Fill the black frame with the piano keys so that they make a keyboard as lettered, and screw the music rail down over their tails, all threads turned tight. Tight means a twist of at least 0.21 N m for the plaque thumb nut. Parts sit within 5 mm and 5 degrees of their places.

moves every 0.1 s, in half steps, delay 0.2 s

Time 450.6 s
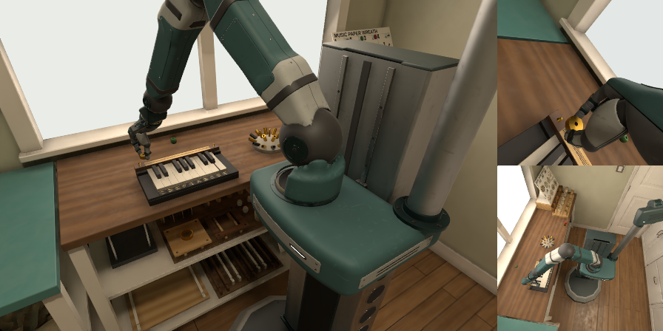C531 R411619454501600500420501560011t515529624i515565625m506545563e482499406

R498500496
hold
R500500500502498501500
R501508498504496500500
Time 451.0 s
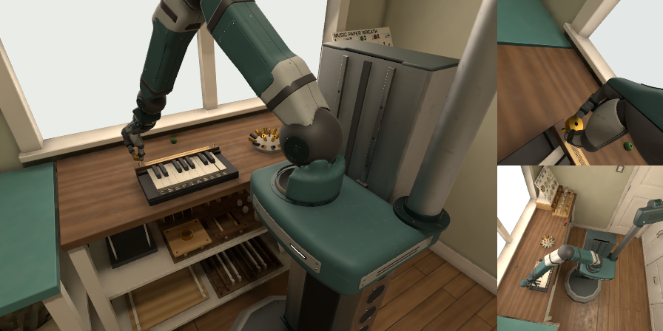C531 R409619453500600500419500559011t515529624i515565625m506545563e481500405

R502514497506494502500
R502516497
R501514498
R500510500
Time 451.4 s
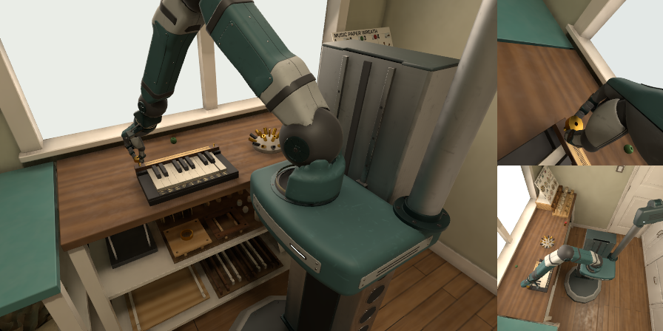C531 R409622453499600503418498557011t515529624i515565625m506545563e480501406

R500508500
R500508500
R500506500t500507498i501493498
Rt500502500i500498500
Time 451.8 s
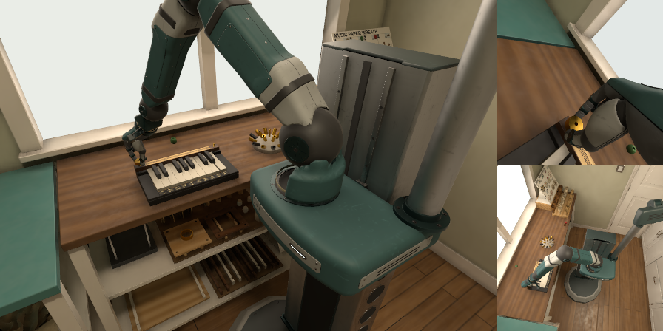C531 R409624453499600503418498557011t515529624i515565625m506545563e479502407

Rt500499500i500501500
Rt500497500i500503500
Rt500495500i500505500
Rt500487500i500512500m500499505
Rt500490500i500509500m500499506
